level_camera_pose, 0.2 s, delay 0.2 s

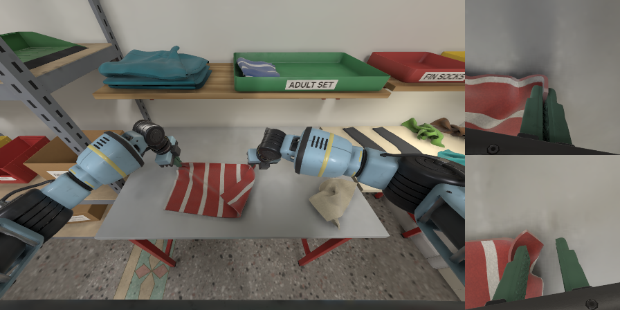R 104 495 430, -8 90 42, 100 5 8, 31. L -232 506 440, 17 96 21, 0 -21 98, 3. Base. Head 0 46. Camera 1299, 0 72 70, 100 0 0
R526624358492590542600505508031 L442626360517596521500479598003 B500500500 E500500

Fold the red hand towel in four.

R523618351504590543600500492031 L442626360517596521500479598002
